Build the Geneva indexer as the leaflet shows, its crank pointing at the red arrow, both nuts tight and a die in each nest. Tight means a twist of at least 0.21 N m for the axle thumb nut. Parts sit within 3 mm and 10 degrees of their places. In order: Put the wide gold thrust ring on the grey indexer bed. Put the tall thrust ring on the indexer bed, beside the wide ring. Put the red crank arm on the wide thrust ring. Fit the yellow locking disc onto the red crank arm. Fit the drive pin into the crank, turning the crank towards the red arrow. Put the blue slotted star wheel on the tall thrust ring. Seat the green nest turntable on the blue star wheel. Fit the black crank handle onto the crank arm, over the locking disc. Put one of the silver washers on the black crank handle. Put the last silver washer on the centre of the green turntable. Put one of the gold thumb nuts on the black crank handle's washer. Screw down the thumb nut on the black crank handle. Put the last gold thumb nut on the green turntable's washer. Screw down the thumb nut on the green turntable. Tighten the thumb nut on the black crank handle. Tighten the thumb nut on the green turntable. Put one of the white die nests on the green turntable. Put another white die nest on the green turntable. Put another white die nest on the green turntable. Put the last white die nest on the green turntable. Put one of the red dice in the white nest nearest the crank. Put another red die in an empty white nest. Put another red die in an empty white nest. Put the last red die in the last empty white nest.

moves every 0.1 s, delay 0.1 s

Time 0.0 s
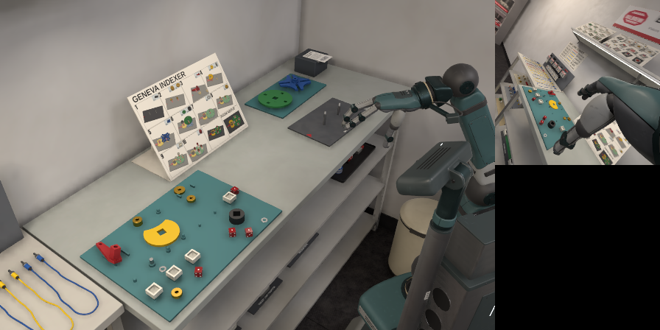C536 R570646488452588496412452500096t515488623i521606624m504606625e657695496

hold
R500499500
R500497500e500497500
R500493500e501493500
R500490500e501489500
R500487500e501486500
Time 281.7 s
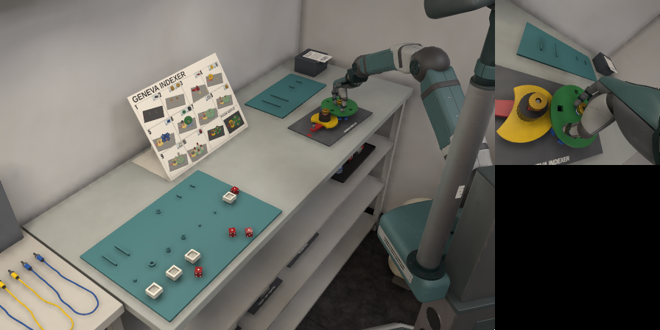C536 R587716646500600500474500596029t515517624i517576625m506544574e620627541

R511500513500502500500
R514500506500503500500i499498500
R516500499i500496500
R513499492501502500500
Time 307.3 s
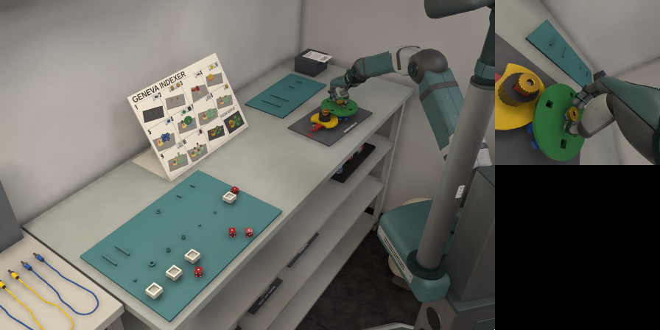C536 R589716653517597518448493585037t515521624i524573625m506573626e620630543

hold
Rt500505501i500494500m500493500
Rt500511501i500488500m500487500
Rt500511500i500488500m500487500
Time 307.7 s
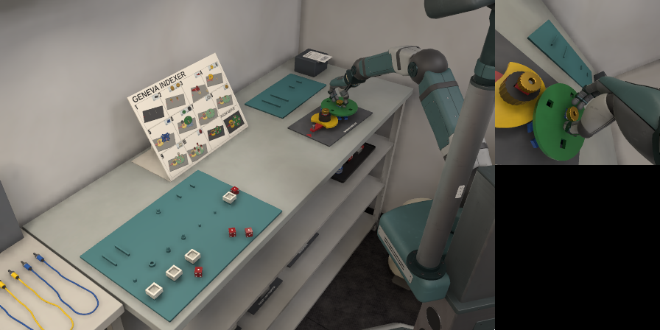C536 R589716653517597519447493585037t515521624i524573625m506572626e620630543

Ri500494500m500494500
Rt500507498i500497499m500496498
Rt501519494i499492497m499491495
Rt503530489i498487495m499486493
Rt503533487i497485494m499484492
Ri497484494
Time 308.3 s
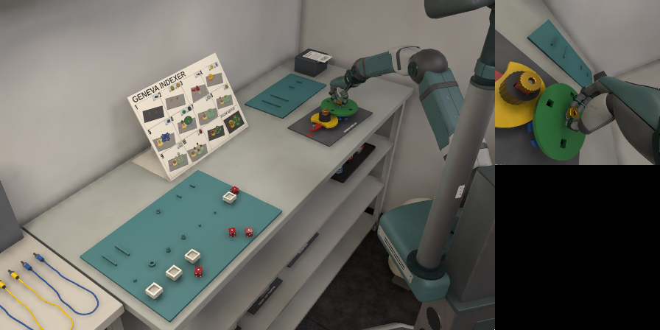C536 R589716653517597519447493585020t515528624i524563625m506562625e620630543

R500500500498504503500
R500500501497507505500
R500500501497506505500t505531488
R500500501498505504500
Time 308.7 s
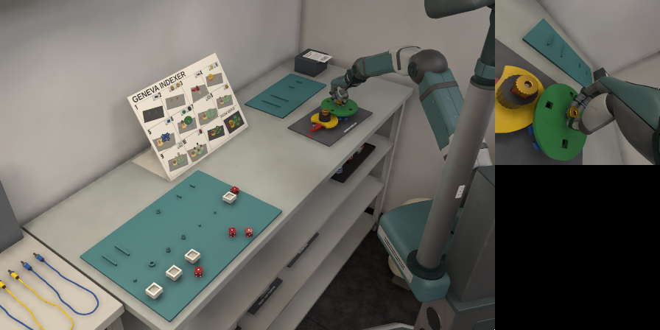C536 R589716653514598515452493587019t513528624i524562625m506562625e620630544

R501501501498506505500
R501501501497508506500t507531488i497486495m499485494
R501501501498507505500
R501501501499505504500
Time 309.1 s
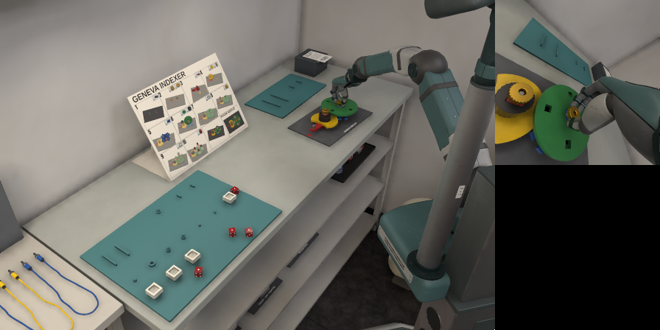C536 R589716653508599510462493592019t513528624i524562625m506562625e620631544

R501502501498506504500
R501502501498508506500
R501502501498507505500t507530488m500486493
R501502501499505504500
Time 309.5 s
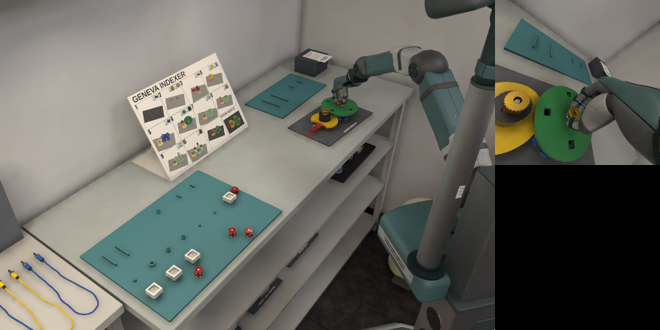C536 R589716653501600508471493595019t513528624i524562625m505562625e620631544

R501502501499506505500
R501502500499508506500
R501502501499507505500t508532488i498485495m500485494
R501502501499505504500
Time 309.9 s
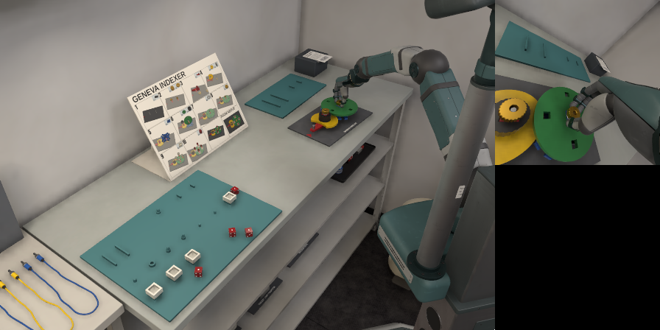C536 R589716653495600506480493598019t513528624i524562625m506562625e621630544

R501502501499506505500
R501502500499508507500
R501502500499507506500t508530488
R500502500499505504500
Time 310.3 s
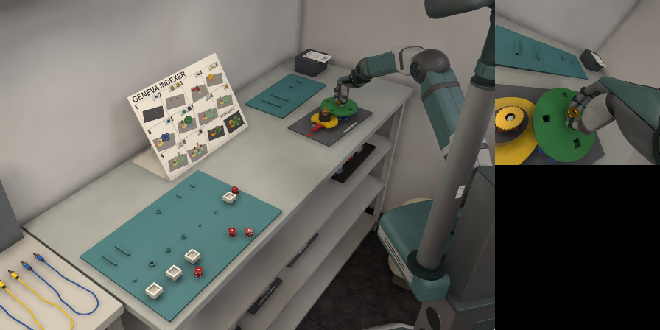C536 R590716653488599506490493599019t514528624i525562625m508562625e622630544

R500502500500506505500t509529489i496486494m498486494
R501502500500508507500
R501502500500507506500
R500502500500505504500
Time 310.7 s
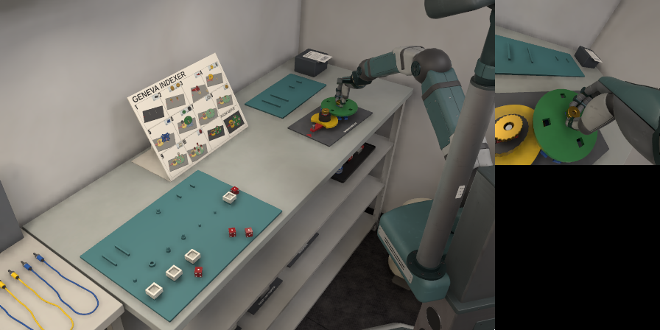C536 R590716653481598507499493600019t515528624i524562625m506562625e622629544

R501502500500506506500t508531488i497484494m499486494
R501502500500508507500
R501502500500507506500t508532487
R501502500500505504500
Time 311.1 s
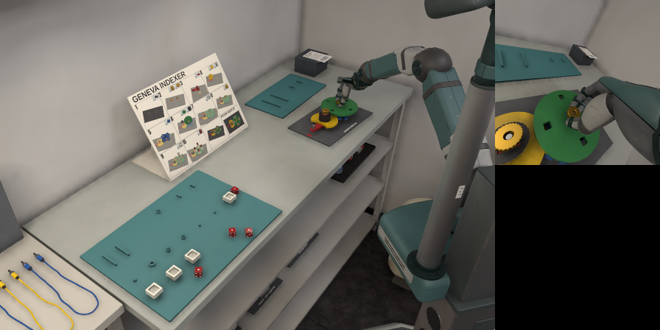C536 R590717653474596509508493599019t515528624i524562625m505561625e622629543

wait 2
R500500500
R500499500t506524492i498487496m500489496
Rt502508498i499496499m500496499
R500499501t500499500i500501500m500501500
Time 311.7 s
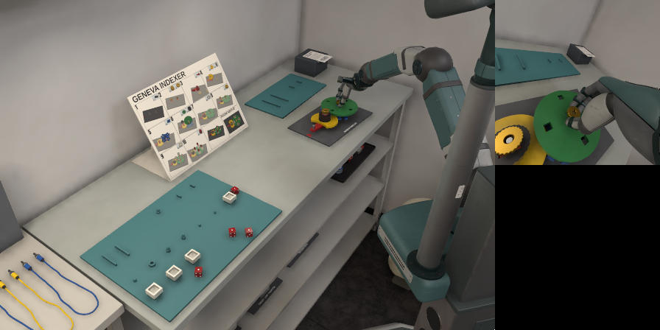C536 R590716653472596509511494599019t515529624i524563625m505562625e623628543

Rt500497500i500503500m500503500
Rt501496500i500505500m500505500
Rt501493500i500510500m500510500
Ri500507500m501508500
